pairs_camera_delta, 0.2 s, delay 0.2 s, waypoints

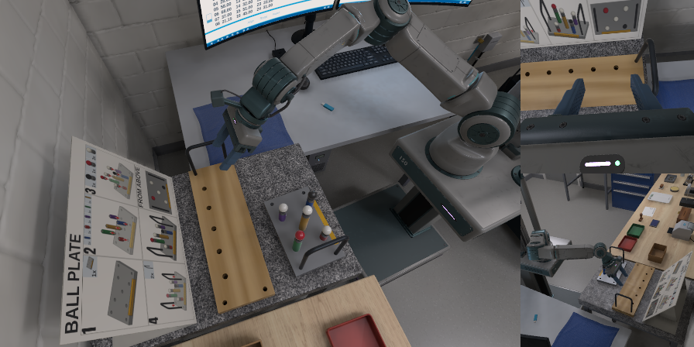R -94 -48 677, -55 59 59, -31 -80 51, 64. Camera 1643, -2 -53 -85

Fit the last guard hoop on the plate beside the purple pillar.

position x=-32 y=-21 z=+21 rotation rx=-0.2 ry=-1.8 rz=-2.1
